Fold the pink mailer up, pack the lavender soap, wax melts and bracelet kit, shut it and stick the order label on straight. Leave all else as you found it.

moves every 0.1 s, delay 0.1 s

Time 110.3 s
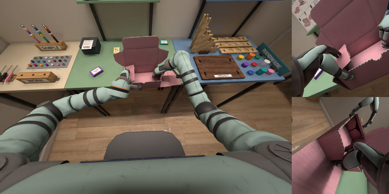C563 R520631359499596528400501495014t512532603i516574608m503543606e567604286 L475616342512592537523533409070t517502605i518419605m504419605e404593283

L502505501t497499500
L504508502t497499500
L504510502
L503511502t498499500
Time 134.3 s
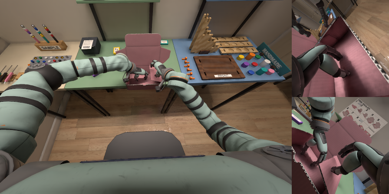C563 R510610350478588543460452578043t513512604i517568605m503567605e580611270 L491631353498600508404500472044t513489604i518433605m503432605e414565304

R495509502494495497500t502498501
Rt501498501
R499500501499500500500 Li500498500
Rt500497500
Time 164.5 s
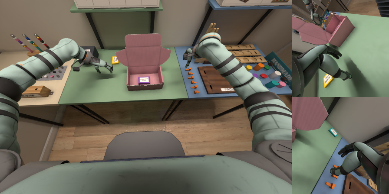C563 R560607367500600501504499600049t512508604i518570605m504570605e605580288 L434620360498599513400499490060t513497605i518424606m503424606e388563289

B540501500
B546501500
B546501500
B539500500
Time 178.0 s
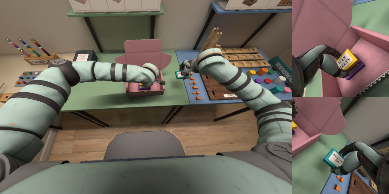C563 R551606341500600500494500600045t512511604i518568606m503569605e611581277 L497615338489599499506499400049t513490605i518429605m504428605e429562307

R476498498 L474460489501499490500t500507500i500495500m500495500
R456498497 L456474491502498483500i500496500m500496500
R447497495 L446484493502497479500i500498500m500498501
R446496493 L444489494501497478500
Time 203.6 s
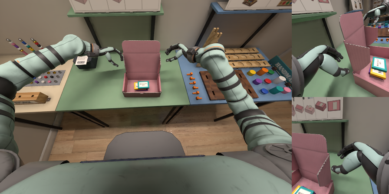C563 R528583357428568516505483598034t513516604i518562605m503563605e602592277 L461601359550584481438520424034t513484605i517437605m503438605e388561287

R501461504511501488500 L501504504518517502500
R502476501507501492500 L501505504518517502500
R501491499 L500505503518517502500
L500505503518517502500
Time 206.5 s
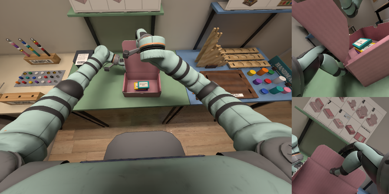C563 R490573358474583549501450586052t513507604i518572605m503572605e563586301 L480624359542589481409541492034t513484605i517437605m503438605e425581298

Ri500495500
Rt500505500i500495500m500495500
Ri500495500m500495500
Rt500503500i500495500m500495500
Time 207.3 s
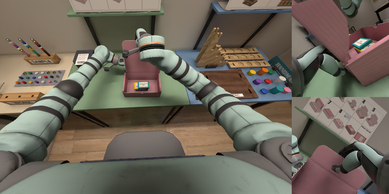C563 R489573359474583549501450586029t513518604i518559605m503559605e563586301 L480624359542589481409541492034t513484605i517437605m503438605e425581298

Rt500504500i500495500m500495500
Ri500495500m500495500
Rt500504500i500495500m500495500
Rt500504500i500495500m500495500
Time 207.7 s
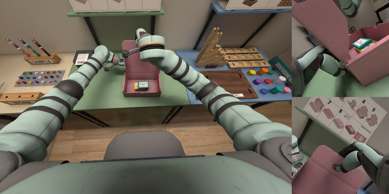C563 R489573359474583549501450586019t513522604i518553605m503553605e563586301 L480624359542589481409541492034t513484605i517437605m503438605e425581298

Rt500504500i500495500m500495500
Rt500504500i500495500m500495500
Rt500504500i500494500m500495500
Rt500504500i500494500m500495500
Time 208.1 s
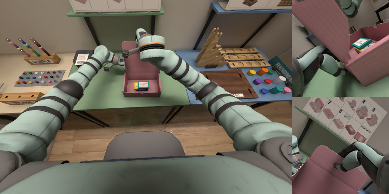C563 R489573359474583549501450586009t513526604i518548606m503547605e563586301 L480624359542589481409541492034t513484605i517437605m503438605e425581298

Rt500504500i500494500m500495500
R500499498501500500500t500504499i499495498m500499499
R500499497502500500500t502519493i498485493m501495497
R500500495505500500500t504533483i498478487m501492494
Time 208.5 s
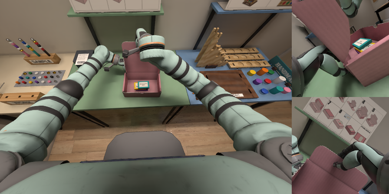C563 R489573358474583550501449586005t513526605i518545606m503543605e563586301 L480624359542589481409541492034t513484605i517437605m503438605e425581299

R500501493510500500500t505539478i499477485m501490494
R500501492514500500500t506538478i499480487m501491496
R500500490517500500500i499479488m501491495e513503496
R500501489519500500500t505534480i498477487m501489494e515502496
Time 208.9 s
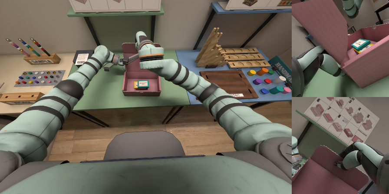C563 R489573356475574562501436577000t513531603i517542604m503540604e567589299 L480624359542589481409541492034t513484605i517437605m503438605e425581298

R500502487520500500500e515504494 Li501501500
R501504485521500500500e514506493
R501506484523500500500e512506492
R500508483523500500500e510506492
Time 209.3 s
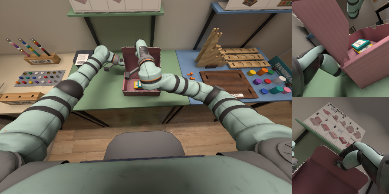C563 R489574351475553581501416555000t514531604i518541605m504540604e573591296 L480624359542589481409541492033t513484605i518438605m503438605e425581298

R500509483521500500500e508506493
R501511483519500500500
R501514485517500500500t504534480m500489492
R501513488513499500500
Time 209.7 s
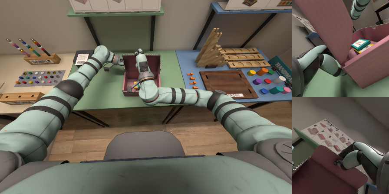C563 R489578344475527593500404527000t514532603i518542605m504541604e575595292 L480624359542589481409541492033t513484605i518438605m503438605e425581299

R501508494507499500500t503532481m500487491 Li500499500
R501503499
hold
hold
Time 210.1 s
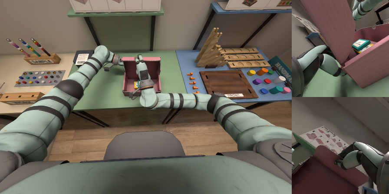C563 R489580342474517595500402518000t514533603i518542605m504542604e576596291 L480624359542589481409541492033t513484605i518438605m503438605e425581299

hold
R501508499502501500500
R501515498505501500500
R501517500505500500500t503531482m501485490
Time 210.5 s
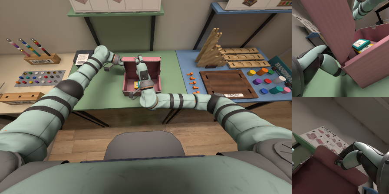C563 R489583341475513596500401514000t513533603i518542605m504542604e575597290 L480624359542589481409541492033t513484605i518438605m503438605e425581299

R501516503504500500500
R501514506e497501501 Li500500501
R501512510t505534480i498480488e497499502
R502511514e497499502
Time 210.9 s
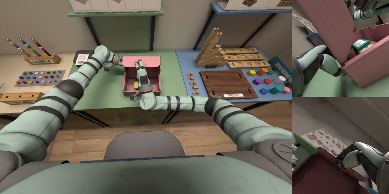C563 R489587343475508596500400508000t512531604i518541605m503543604e574597291 L480623359542589481409541492033t513484605i517438606m503438605e425581299

R502510516t506534479i497477485m501486493e497498502
R501510516497500500500e497498503
R501509514 Li501500499
R500508508
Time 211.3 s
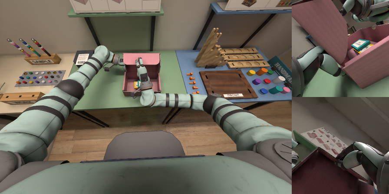C563 R489589349475506597500400507000t513533603i518543605m504546605e573596292 L480624360542589481409541492033t513484605i517438606m503438605e425581300

Lt499500500
hold
R500507503
Li501499500
hold
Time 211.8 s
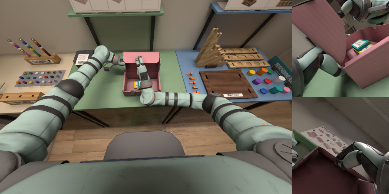C563 R489589350475507597501400507000t513534603i518544606m504547606e572596292 L479624360542589480409541491033t512484604i518438605m503438605e426581300

R500507502t503524487i497479489m500487494
Rt501509496i499493497m500495498
R500506500t500499500i500501500m500501500
R499503493t500498500
R499498485497500500500t500496501i500499499m500499499 Lt501500500
R499490479494498501500t500496500i500499499m500500499
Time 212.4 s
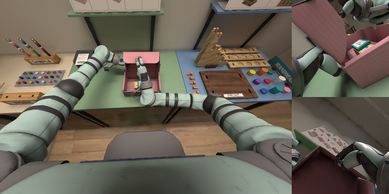C563 R489590347475509596500400509004t512533603i519549607m504551606e573597290 L480624359542589480409541492033t512484604i518438605m503438605e425581299

R499483477489497501500t500494500i500505498m500504499
R500480480484495502500t500488501i500512498m500510499e510496500
R502479486480494503500t500484501i500519497m500515499e510494502 Li499500500
R503479491478493503500t500481501i499523497m500516500e508495502
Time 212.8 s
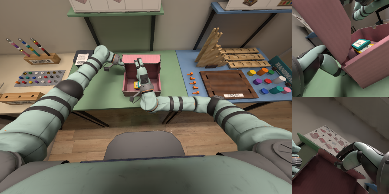C563 R489582338467530589502406533025t512522604i519559604m504560605e578597290 L480624359542589481409541492033t513484605i518437605m503438605e425581299

R502481494478493504500t500487501i499513500e505496503
R501483498478493505500i499504501m499505500e502496504
R501485501478494505500i500497502e500495504
R501487503478494506500i500497501e498494505
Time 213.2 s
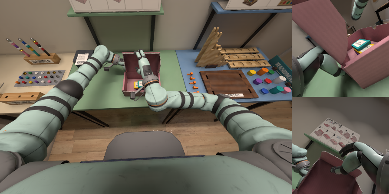C563 R489577336457553573503420560049t512509605i518572604m504570605e579595291 L480623359542589481409541492033t513484605i517437605m503438605e425581299

R500488505478494506500e498493506
R500490506478494507500e497493508
R500492508478495507500e498491509
R500493511478495507500
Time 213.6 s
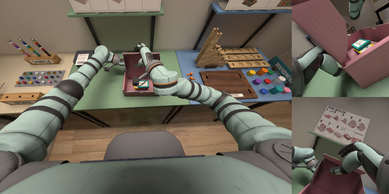C563 R488573338445568548503445583048t512509605i518570605m503570605e578592294 L480624359542589481409541492033t513484605i517437605m503438605e425581299

R499494515478495507500
R499497521478496507500
R500499528478498507500
R500503538478499507500
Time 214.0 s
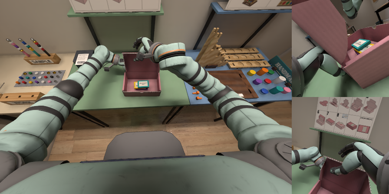C563 R488572346435573519502476597048t512509605i518570605m503570605e577586299 L480624359542589481409541492033t513484605i517437605m503438605e425581299

R499506543479499506500
R500504528487499504500
hold
hold
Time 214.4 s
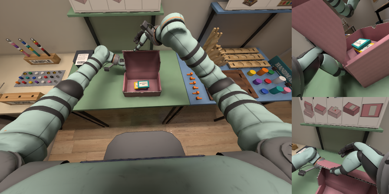C563 R487574359429570500501501600050t513507605i518570605m503570605e574581302 L480624359542589480409541492033t513484605i517437605m503438605e425581298

hold
R500500499t499503499
hold
R500499499
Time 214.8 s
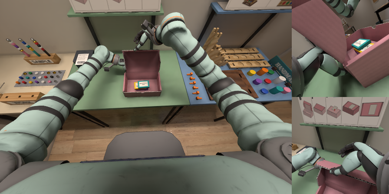C563 R487574359429570500501500600050t514507604i518570605m503570605e574581302 L480624359542589480409541492033t513484605i517437605m503438605e425581299

R500498493t498503500
R499497488t498503500
R499494487
R500491490
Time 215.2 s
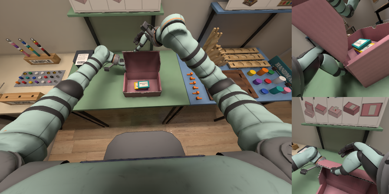C563 R487573355429571501501500600047t512510604i518570605m503570605e575581302 L480624359542589481409541492033t513484605i517437605m503438605e425581298

R499488495t500500501
R499487501t501499500
R499490509
R499495514t501499500
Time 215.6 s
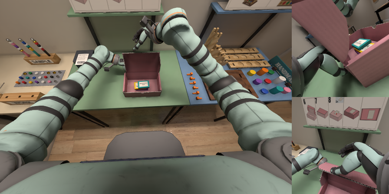C563 R487569356429571501501500600048t512510604i518570605m503570605e574578304 L480624359542589481409541492033t513484605i517437605m503438605e425581298

R500499513
R501500509
R500500504
hold
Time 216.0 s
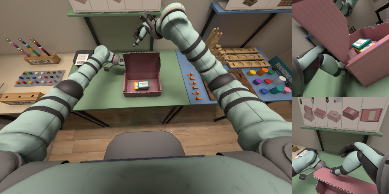C563 R487569361429571500501500600048t513509604i518570605m503570605e573577304 L480624359542589481409541492033t513484605i517437605m503438605e425581298

hold
R501499498
R500505497
R499512495500499500500
R499515495500498500500
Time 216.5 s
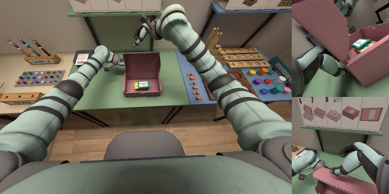C563 R487571361429571501501500600048t513509604i518570605m503570605e573580303 L480624359542589481409541492033t513484605i517437605m503438605e425581298

R500514495500498500500
R500509489
R499506482
R500507479
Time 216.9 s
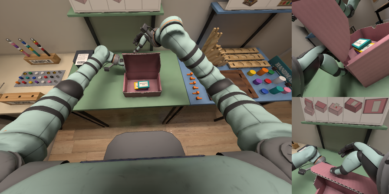C563 R486577356429571499499500600048t513509605i518570605m503570605e575584300 L480624359542589481409541492033t513484605i517437605m503438605e425581298

R500510477500500499500
R500514474500500498500t499499500
R501518471500500496500
R501520471503500494500t498498500
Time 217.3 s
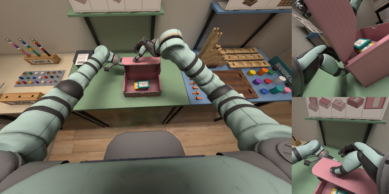C563 R486584345431573500499500600047t514510605i518570605m503570605e577589296 L480624359542589481409541492033t513484605i517437605m503438605e425581298

R499520473507500493500
R499520475511500492500
R499519476516500492500t498499500
R499518481519501492500
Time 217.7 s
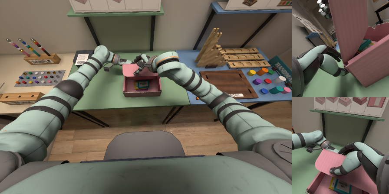C563 R487592336439578510499486599050t514508605i518570605m503571605e578597289 L480624359542589481409541492033t513484605i517437605m503438605e425581299

R500515486519502492500t498501500m500498500
R500508492512501495500t498501500i500499500m500499500
R500502498t499506500i500496500m500498500
Rt500511500i500493500m500497500
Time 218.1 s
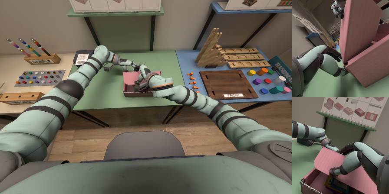C563 R487597331446579528499466594050t513507605i518569605m503571605e578601285 L480624359542589481409541492033t513484605i517437605m503438605e425581299

Rt500513499i500493500m500496500
Rt500509499i500496500m500497500
Ri500495500m500495500
Rt499503500i500496500
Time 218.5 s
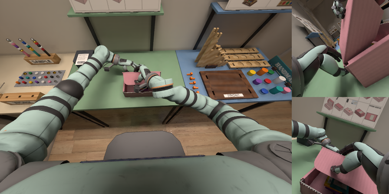C563 R487597332446579528498466594040t514514604i518565605m503569605e578601285 L480624359542589481409541492033t513484605i517437605m503438605e425581299

R500500499502501499500t499501500i500498500m500497500
R500505499509502496500t499500500e501501498
R500510498516503494500t499500500e503503495
R500511497519503494500i500501500e503505493
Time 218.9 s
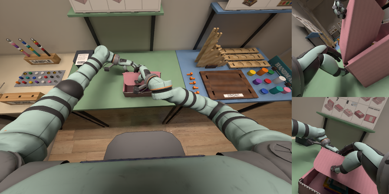C563 R487599332450579536499457590039t515514605i518564605m503566605e579602283 L480624359542589481409541492033t513484605i517437605m503438605e425581299

R500510497519503495500t498500500e502506493
R500507498516503495500t498500500e500505494
R499506498512503496500e497504496
R498510496504503497500t498500500m500501500e495505495
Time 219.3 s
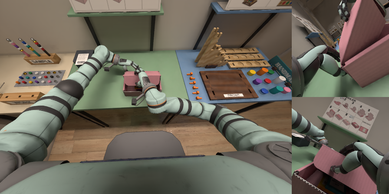C563 R487603331459570559499435576040t515513605i518565605m503566605e578604281 L480624359542589481409541492033t513484605i517437605m503438605e425581299

R499516495495503496500e492507494 Li501501500
R499514497489503496500e490506496
R499509500486503496500
R499506501483502495500
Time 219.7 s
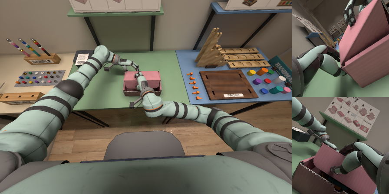C563 R487609330465578552499444583044t514510605i518565605m504568605e574607278 L480624359542589481409541492033t513484605i518438605m503438605e425581299

R500505501483502495500i499500500
R500502501490501497500
Li501501501
R500500500499500500500
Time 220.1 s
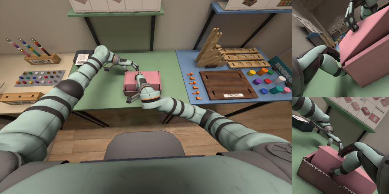C563 R487611330470588538498460592047t513508605i517565605m504569605e569609278 L480624359542589481409541492033t513484605i518437605m503438605e425581299

hold
hold
R501501501492502499500e493500502
R502502501484503498500 Li500501499
